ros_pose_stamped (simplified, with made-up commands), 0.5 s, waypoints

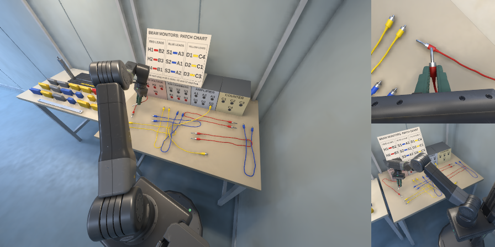R 530 -479 927, 16 38 -91, 92 -40 -1, 13. Base. Head -57 50. Camera -127 -68 1531, 35 -54 -77, -84 -54 0
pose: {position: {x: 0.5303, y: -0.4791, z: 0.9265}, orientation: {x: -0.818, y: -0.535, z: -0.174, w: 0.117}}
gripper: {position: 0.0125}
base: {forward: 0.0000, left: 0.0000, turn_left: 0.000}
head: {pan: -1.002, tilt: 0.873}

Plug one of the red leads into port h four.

pose: {position: {x: 0.5278, y: -0.4976, z: 0.9396}, orientation: {x: -0.939, y: -0.272, z: -0.201, w: 0.061}}
gripper: {position: 0.0000}
base: {forward: 0.0000, left: -0.0001, turn_left: 0.000}
